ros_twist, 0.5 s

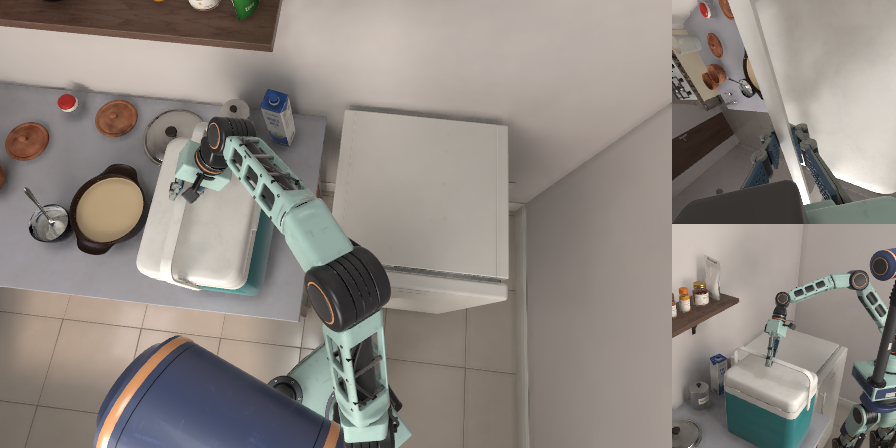R 11 631 321, -54 31 -78, 56 -57 -61, 15. Camera 100 167 1157, 17 22 -96, 78 -62 0

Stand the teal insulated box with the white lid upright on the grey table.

twist: {linear: {x: 0.009, y: -0.011, z: -0.016}, angular: {x: 0.03, y: 0.01, z: 0.00}}
gripper: {position: 0.054}
